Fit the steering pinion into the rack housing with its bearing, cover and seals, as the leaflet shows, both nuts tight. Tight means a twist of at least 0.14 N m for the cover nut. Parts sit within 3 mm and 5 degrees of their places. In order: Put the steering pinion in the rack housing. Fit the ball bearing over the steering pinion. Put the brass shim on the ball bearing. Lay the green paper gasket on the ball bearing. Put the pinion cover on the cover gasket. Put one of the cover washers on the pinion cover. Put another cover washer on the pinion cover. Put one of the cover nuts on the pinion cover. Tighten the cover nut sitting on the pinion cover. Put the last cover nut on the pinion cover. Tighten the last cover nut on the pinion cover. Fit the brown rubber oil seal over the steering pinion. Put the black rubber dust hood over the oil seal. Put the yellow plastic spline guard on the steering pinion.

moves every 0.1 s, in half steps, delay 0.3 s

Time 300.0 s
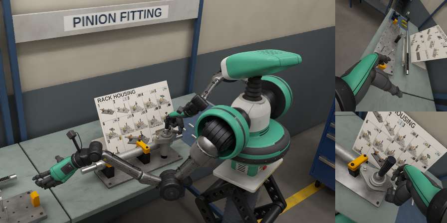C529 R530738628490599491430500571014t517526607i518566608m506543574r490541566l479539560e597680687 L409731538433548557549470582096t515512623i521394624m504394625r487393622l472396602e528743538

R515498540t500499500
R497498525
R485500493
R474500475
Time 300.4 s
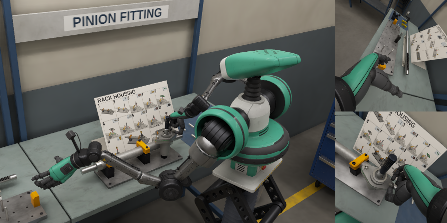C529 R532739627490599491430500571012t517528606i518566608m506543574r490541566l479539560e597680687 L409732538433548557549470582096t515512623i521394624m504394625r487393622l472396602e528743538

R471500476t502501500e469494481
R495498482t502502500
R522500490
R529500518
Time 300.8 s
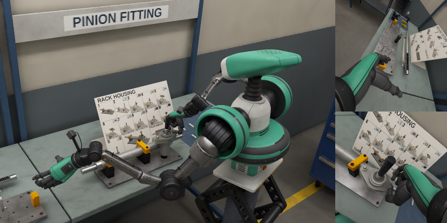C529 R530739628490599491430500571014t516526607i518566608m506543574r490541566l479539560e598681687 L409731538433548557549470582096t515512623i521394624m504394625r487393622l472396602e528743538

R515500540
R497500525
R484500493
R474500475t500501499
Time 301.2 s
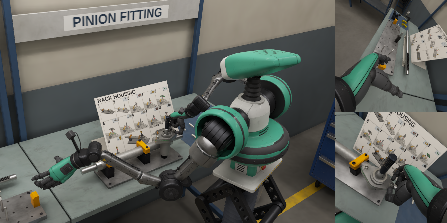C529 R532739628490599491430500572012t518528607i518566608m506543574r490541566l479539560e597680687 L409732538433548557549470582096t515512623i521394624m504394625r487393622l472396602e528743538

R472498474
R495498482500502500500t503502499
R521500492e499496497
R527500517e526492516
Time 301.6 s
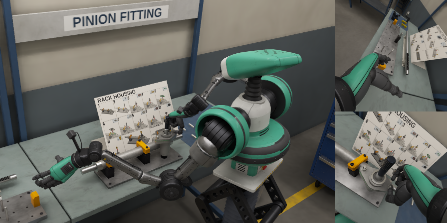C529 R530738628490599491430500571014t515526607i518566608m506543574r490541566l479539560e598680687 L409731538433548557549470582096t515512623i521394624m504394625r487393622l472396602e528743538

R513500539
R497500525
R485500493
R473500477t499502499
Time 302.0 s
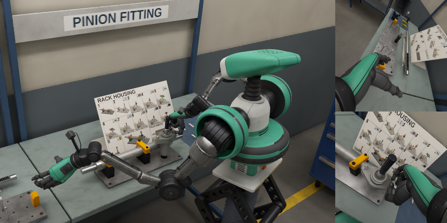C529 R532739628490599491430500572012t518528606i518566608m506543574r490541566l479539560e597680687 L409732538433548557549470582096t515512623i521394624m504394625r487393622l472396602e528743538

R471500476
R497500483
R524500491
R529500518
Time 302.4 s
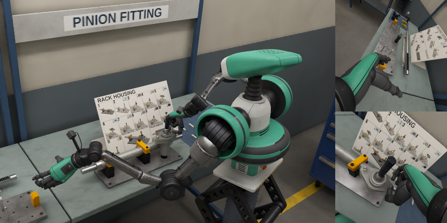C529 R530739627490599491430500572014t517526607i518566608m506543574r490541566l479539560e597680687 L409731538433548557549470582096t515512623i521394624m504394625r487393622l472396602e529742538

R513498539e538492524
R496500524e518492513
R484500493e484496491
R474498475t501500500
